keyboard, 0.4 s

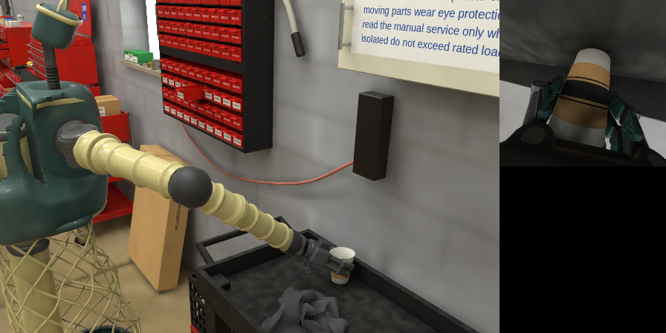R 328 909 1416, 85 50 19, -22 0 98, 73. Camera 981, 0 36 93, 100 0 0

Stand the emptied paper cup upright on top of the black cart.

> f4 w1 z39
